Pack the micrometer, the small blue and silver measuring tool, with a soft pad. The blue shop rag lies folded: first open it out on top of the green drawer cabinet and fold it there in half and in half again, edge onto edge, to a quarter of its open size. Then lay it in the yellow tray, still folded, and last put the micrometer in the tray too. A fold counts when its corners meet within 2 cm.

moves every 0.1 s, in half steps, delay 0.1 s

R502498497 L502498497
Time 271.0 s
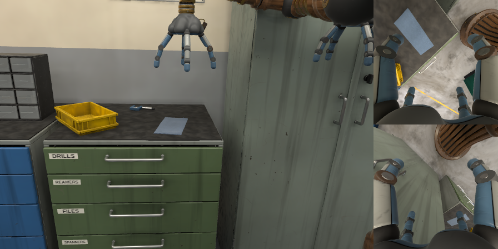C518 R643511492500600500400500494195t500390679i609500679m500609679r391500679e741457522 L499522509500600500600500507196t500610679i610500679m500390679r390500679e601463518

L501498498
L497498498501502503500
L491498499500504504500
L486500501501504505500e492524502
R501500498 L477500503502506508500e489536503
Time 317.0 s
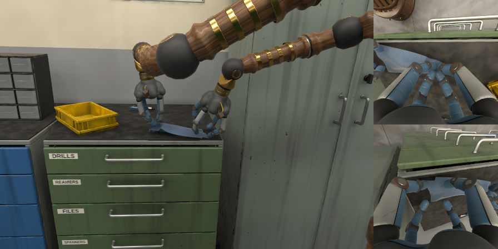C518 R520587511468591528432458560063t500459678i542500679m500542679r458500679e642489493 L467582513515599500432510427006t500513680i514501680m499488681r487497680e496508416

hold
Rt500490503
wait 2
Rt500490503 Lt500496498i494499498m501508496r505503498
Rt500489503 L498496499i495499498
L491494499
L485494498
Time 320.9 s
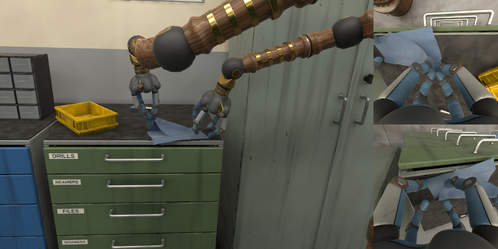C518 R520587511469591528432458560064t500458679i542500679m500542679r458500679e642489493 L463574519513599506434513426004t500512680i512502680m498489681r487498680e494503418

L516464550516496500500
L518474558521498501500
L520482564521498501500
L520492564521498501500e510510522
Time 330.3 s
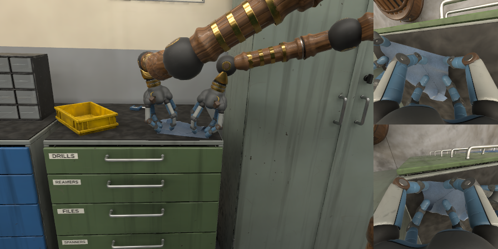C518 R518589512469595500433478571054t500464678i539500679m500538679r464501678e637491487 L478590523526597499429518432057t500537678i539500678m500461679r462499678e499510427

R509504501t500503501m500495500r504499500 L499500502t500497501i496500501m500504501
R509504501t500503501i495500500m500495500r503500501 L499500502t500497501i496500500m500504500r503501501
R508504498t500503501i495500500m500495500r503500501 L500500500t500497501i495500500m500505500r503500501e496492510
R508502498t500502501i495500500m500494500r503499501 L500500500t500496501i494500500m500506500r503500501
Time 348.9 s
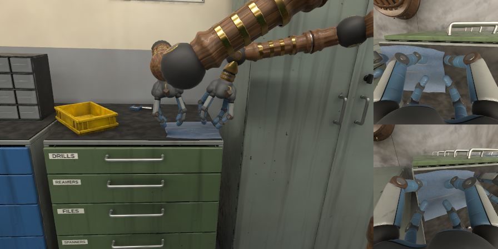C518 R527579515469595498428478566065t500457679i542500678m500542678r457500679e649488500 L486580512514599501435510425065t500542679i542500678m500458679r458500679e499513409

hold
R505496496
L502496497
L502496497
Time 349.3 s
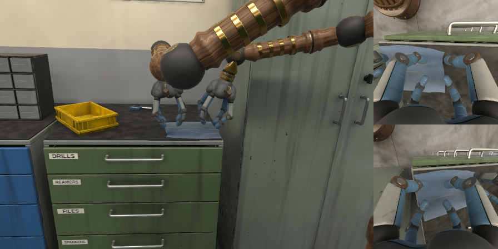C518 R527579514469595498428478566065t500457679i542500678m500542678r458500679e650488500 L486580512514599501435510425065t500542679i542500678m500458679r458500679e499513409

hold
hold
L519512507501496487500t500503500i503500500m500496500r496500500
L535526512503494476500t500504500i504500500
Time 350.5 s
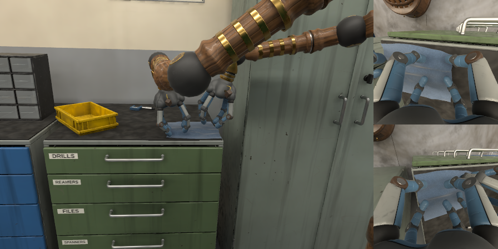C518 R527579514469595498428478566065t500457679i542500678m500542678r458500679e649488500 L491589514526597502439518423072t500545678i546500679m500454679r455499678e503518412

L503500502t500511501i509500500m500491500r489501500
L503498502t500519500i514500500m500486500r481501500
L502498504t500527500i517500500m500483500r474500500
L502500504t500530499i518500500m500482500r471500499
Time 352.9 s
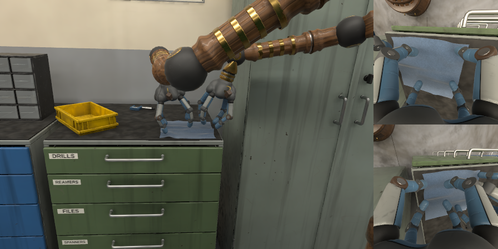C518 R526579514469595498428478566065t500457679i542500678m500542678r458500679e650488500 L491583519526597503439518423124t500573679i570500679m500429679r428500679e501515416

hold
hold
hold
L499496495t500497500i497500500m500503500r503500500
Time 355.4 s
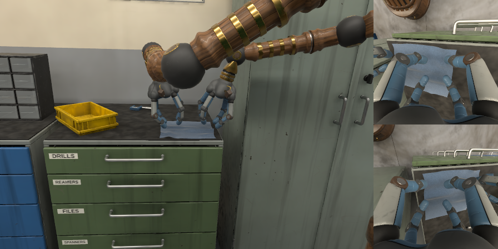C518 R526580515469595498428478566065t500457679i542500678m500542678r458500679e648489498 L485581513526597502437519425064t500542679i542500679m500458679r458500679e500514412

R487540487 L486532484
R497524493e482506480 L497522493
R505518499 L504518498
R506516501 L505514499
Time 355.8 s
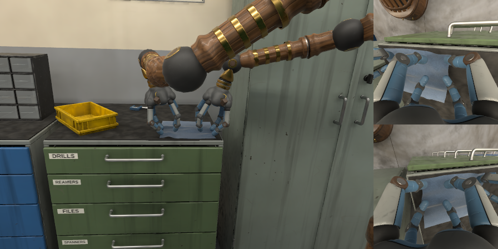C518 R523588513470595499429478567065t500457679i542500678m500542678r458500679e644491494 L482588511526596502436519426065t500542679i542500679m500458679r458500679e501516411

R505510499 L505508499
hold
hold
Rt500497502r498499501
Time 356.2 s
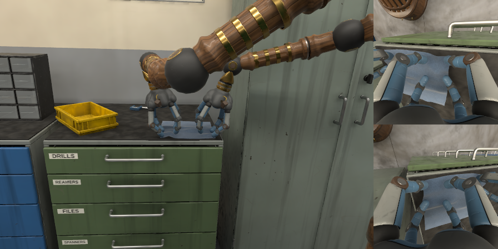C518 R524589513470595499429479567062t500460678i542500678m500542678r459501678e644492493 L483589511526597502435519426064t500541679i542500679m500458679r458500679e501516412

Rt500499502i498500501m500498501r501499501 Lt500498500i497500500m500503500r503500500
R504504498t500502501i496500500m500496500r503499500 L500500500t500496500i495500500m500505500r505500500
R505506499t500503501i495500500m500495500r504499501 L497500501i494500500e494490510
R506506501t500504501i494500500m500494500r504499501 L497500501t500496501i494500500m500505500r505500500
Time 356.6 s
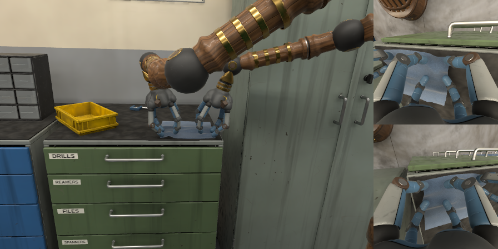C518 R524589513470595498429479567057t500462678i540500679m500540679r461501678e644492493 L483589511526597502435518426058t500538678i539500679m500461679r461500679e501515412

R506504501t500503501i495500500m500495500r503499501 L497500501t500497501i494500500m500505500r505501500
R507504500t500503501i495500500m500495500r504500501 L498500499t500496501i494500500m500505500r504501500
R507504500t500503501i495500500m500495500r504500501 L498500499t500496500i494500500m500505500r505500500
R509504501t500503501i495500500m500495500r504499501 L499500502t500496500i494500500m500505500r505500500
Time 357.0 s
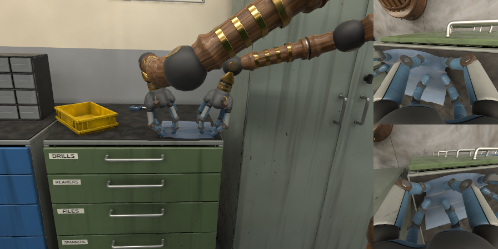C518 R525589514470595499429479567045t500469678i534500679m500534679r468501679e645492494 L481590511526597502435518426046t500532679i532500679m500467679r467500679e501515412

R507504500t500503501i495500500m500495500r504499500 L499500502t500496500i494500500m500505500
R507504500t500503501i495500500m500495500r505499500 L497498501t500496501i494500500m500505500r504500501
R508504498t500503501i495500500m500495500 Lt500496501i494500500m500505500r504500501
R508504498t500503501i494500500m500495500r504499501 L498498499t500496500i494500499m500505500r505500500
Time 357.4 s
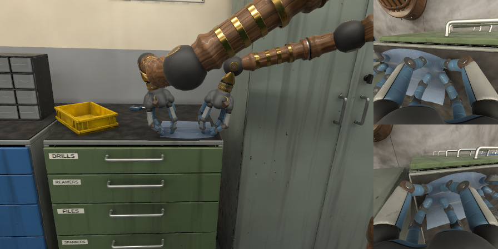C518 R526590514470595499429478567033t500476678i528500679m500528679r474501678e646492495 L480590512526597502435519426035t500527679i525500679m500472679r472500679e500514413

R507502500t500503501i494500500m500494500r504499501 L498500499t500495500i494500500m500506500r506500500
R507502500t500503501i494500500m500494500r504499501 L497500501t500495500i494500500m500506500r506500500
R507502500t500503501i494500500m500494500r504499501 Lt500496500i494500500m500506500r505500500
R508502498t500504500i494500499m500494499r505500500 L500498500t500495500i494500499m500506499r506501499
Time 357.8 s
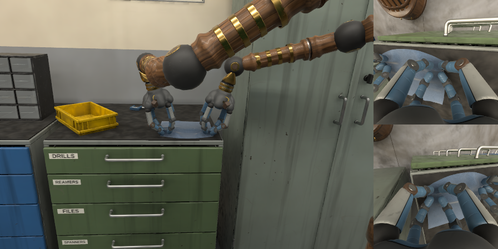C518 R526590515469595499429478567020t500481678i522500679m500522679r480500679e647492495 L479590512526597502435519426023t500521679i518500680m500479679r479499679e500514414

R508502498t500504500i494500499m500494499r505500500 L498498499t500495500i494500499m500506499r506501499
R507502500t500504501i494500500m500494500r505499500 L497498501t500495500i494500500m500506500r505500500
R509502501t500503501i495500500m500495500r504499500 Lt500495500i495500500m500505500r504500500
Rt500504501i495500500m500495500r505499500 L498498499t500495500i494500500m500506500r505500500
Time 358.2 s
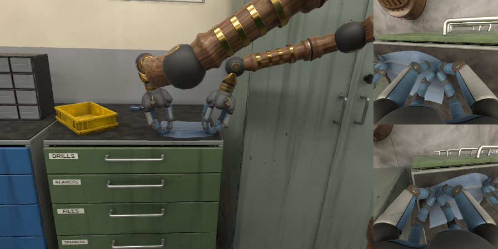C518 R527590515469595499429478567009t500487679i515500679m500515679r485501679e648493496 L479590513526597502435519426011t500515679i512500680m500484680r485500679e500514415

R510504499t500505500i494500500m500494500r506498500 L497500498t500494500i492500501m500507499r506500500
R509504501t500506499i493500499m500493499r506498499 L497500501t500493499i491500500m500508498
Rt500501499i491500499m501492498r502497498 L497502501t500498499i491501499m500511499r503501499
R507506500i489501499m501490500r502497498 Lm500511500
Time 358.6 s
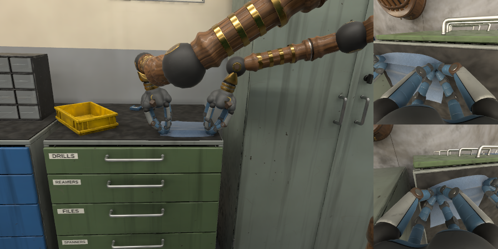C518 R528590516469595499429478567005t500489680i513499682m499514682r487503681e648493496 L478590513526597502435519426008t500513681i509499683m500486682r486498681e500513415

Rt500505498i490501497m501492496r507497497 L501502498t500491495i488501494m500512493r511502494
R505502499t500509496i487502491m502486491r513497494 L503498499t500487494i482500491m500517488r517502492
R505496499t500513493i481502486m502480485r519497490 L503492499t500484492i478500488m501520485r521502489
R502480504t500514493i480502486m502478486r520497489 L502476504
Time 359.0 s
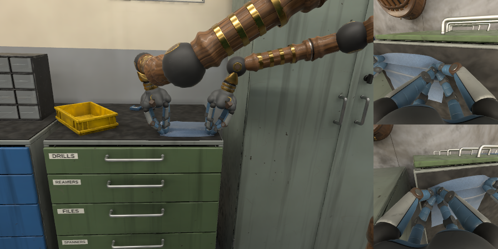C518 R528590516469595499429478567004t500490680i511498682m498513682r487503680e649493497 L478590513526597502435519426004t500512681i507500682m498489681r487498681e500513415

R502462508t500512494i482502489m502481489r518497491 L502462508r520502488
R504454509t500508496i487502492m501486492r513496494 L503456511m502518489
R505458510t500507496i488502493m501487493r511496494e493476507 L503458511
R502476504 L504474505
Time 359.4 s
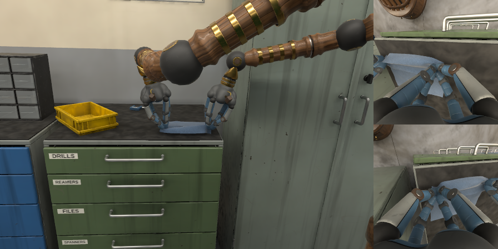C518 R528583518469595499430478567003t500490680i512498681m499513682r488504681e650489500 L477582516526597502435519426003t500512681i507500683m498489680r487498681e498510417

hold
R502498497 L501498498
hold
hold
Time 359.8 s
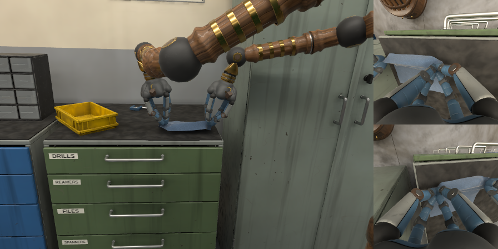C518 R528581519469595499429478567003t500490680i512498681m499513682r487504681e650488500 L477580516526597502435519426003t500512680i507500683m498489680r487498681e498510417

hold
hold
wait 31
R504458493512502500500 L504460493498500503500e487480502
R506420487524502498500 L506420490499500506500e479468492
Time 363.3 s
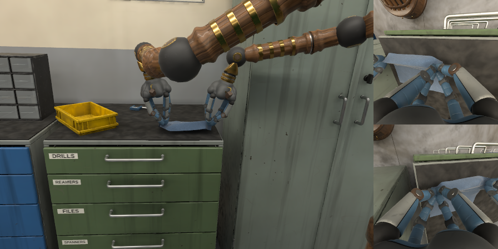C518 R528580519470595500430478567003t500490680i512498681m499513682r487504681e651486502 L478580516526597502435518426003t500512680i507500683m498489680r487498681e497508416

R509406482529504499500t500509495i486502492m501485492r513496493 L507406485499500509500e478466489
R510412476529504499500t500510495i484502492m501484491r515496492 L509410482499500509500e483470490
R509414473527502498500t500511494i483502490m501482490r516496491 L506410475499498506500e482470487
R505416468527502498500t500512494i481502490m501481489r518496491 L506414471499498506500e481464481
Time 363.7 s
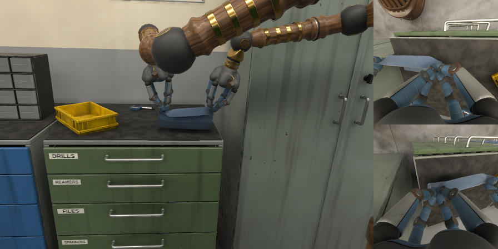C518 R530560516470593522431463562003t500490680i512498681m499513682r487504680e654473508 L479560513519598501435514426003t500512680i507500683m498489680r487498681e493502411

R505418465527504498500t500513493i480502488m501479488r519496489 L505416468500498507500e472442473
R506426466525504497500t500511493i481502489m501481489r518497490 L507424469499500506500e473442474
R506470478511502497500t500513493i480502488m501479488r519496489 L505466477498500503500e488476488
R506518494496500500500t500510495i484502491m501484491r514496492 L504514493e502506504
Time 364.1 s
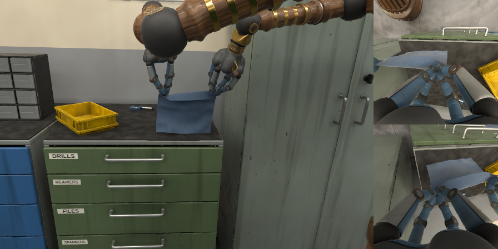C518 R530544509471587539432453556003t500490680i512498681m499513682r488503681e650463508 L479544507513599501434510425003t500512680i507500683m498489680r487498681e488493405

R504536521491498499500t500511494i483502490m501482490r516497491 L501532517e504510521
R501532540491498499500t500512493i481502489m501481489r518496490 L500532538e503506537
R501534548490498501500t500513493i480502488m501479488r519496489 L499534544502500501500e504508543
R501538548490498501500t500513492i479502487m501478487r520496488 L499536544506500501500e508512537
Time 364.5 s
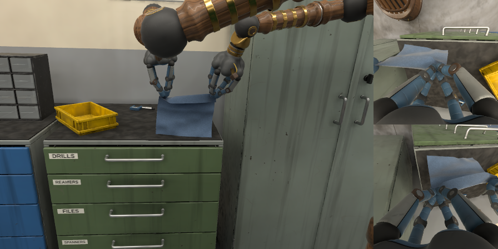C518 R530551515472590534431457558003t500490680i512498681m499513682r488504681e652468508 L479551512514599501435510425003t500512680i507500683m498489680r487498681e489495411

R502544546487498502500 L499542539511500502500
R502548543487498502500 L499548537513498501500
R501552545490498501500 L499550539515498502500
R500554542 L499550539514498504500e522540518
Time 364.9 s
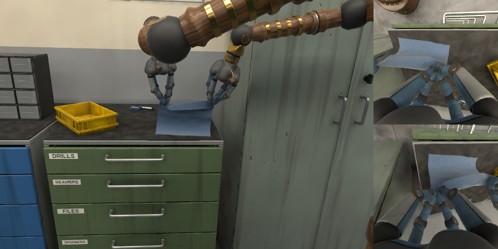C518 R529562525471592525430462561003t500490680i512498681m499513681r488504680e652475506 L478562522515599508435515425003t500512680i507500683m498489680r487498681e492501415

R501556529 L500554526510500504500e524540515
R503556511 L502554508506500501500e520532510
R506546487493500503500 L502544485499500502500e512520500
R508534467485498502500 L505534465492500502500e505510496
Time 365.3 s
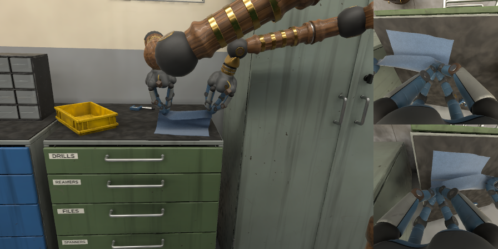C518 R529574530471593523430463562003t500490680i512498681m499513681r488504680e651482503 L478574527514598513435519426003t500512680i507500683m498489680r487498681e496508416

R508530460477496503500 L507528458488500500500
R507526462477496503500 L506524459488500500500
R506516475487498502500 L501512475
Rt500510495i483502491m501483491r515496492 L501502491497500501500
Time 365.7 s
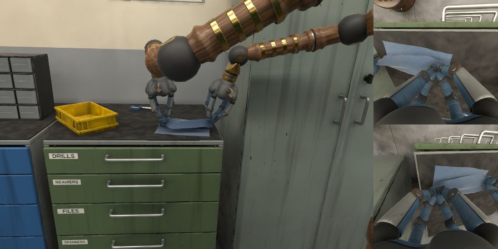C518 R530581522470595508429472565002t500490680i512498681m499513681r488504680e652487502 L479581519514599505435513425003t500512680i507500683m498490680r487498681e497510414

Rt500507496i487502493m501487493r511496494
hold
Ri487502493
hold
